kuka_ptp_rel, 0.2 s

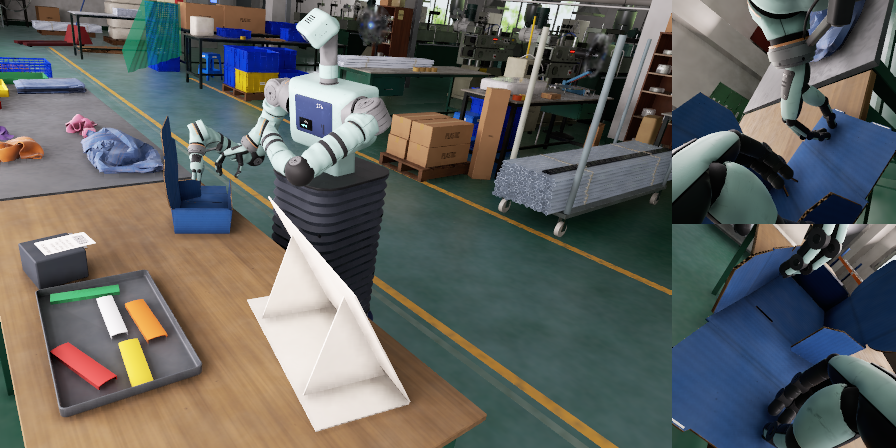R joints 7 22 12 120 88 -113 -1, 398 -272 815, 1 0 -100, 66 75 1, 5, tips 12 32 104, 18 50 105, 4 50 105. L joints 69 8 -73 112 54 -111 99, 348 -152 891, 17 -1 -99, -76 64 -14, 41, tips 12 -12 104, 18 -65 106, 4 -66 106. Torso joints 230. Base. Camera 1300 1231 1462, -68 -61 -40, -70 71 10

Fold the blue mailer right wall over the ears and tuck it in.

R: GRIP(9.6)
R: SET_thumb({thumb_x 0.2, thumb_y -1.5, thumb_z -0.1})
L: PTP_REL {A1 -2.08, A2 0.53, A3 -3.50, A4 -2.13, A5 -5.48, A6 5.54, A7 -1.70}
L: GRIP(41.2)
